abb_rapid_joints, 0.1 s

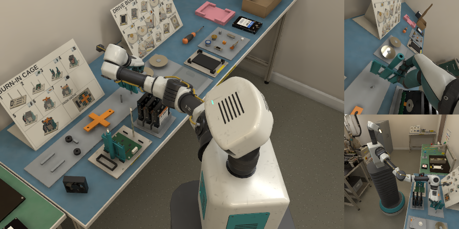R joints 19 60 54 18 -95 97, 261 -783 1020, 0 0 -100, -64 -77 0, 3, tips 15 37 124, 23 55 125, 6 55 124, -10 43 56, -22 42 51. Torso joints 454. Base. Camera 192 478 2154, -6 -67 -74, -100 8 1
MoveAbsJ [19.4,60.4,54.0,18.4,-95.0,97.4], vmax, fine, tool0;
g_MoveTo 3.2;
Set_thumb [14.7,36.9,123.9];
Set_index [22.9,55.2,125.1];
Set_middle [6.4,55.0,124.4];
Set_ring [-10.1,43.0,55.9];
Set_little [-22.0,41.9,50.7];
Set_torso [453.6];
Set_base [0.0,0.0,0.0];

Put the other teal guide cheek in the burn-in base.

MoveAbsJ [19.4,60.3,62.0,18.5,-100.7,97.5], vmax, fine, tool0;
g_MoveTo 0.0;
Set_thumb [17.1,59.4,114.5];
Set_index [20.8,43.3,120.2];
Set_middle [5.5,45.3,119.5];
Set_ring [-10.2,43.3,55.8];
Set_little [-21.5,41.5,50.9];
Set_base [0.0,0.2,0.0];
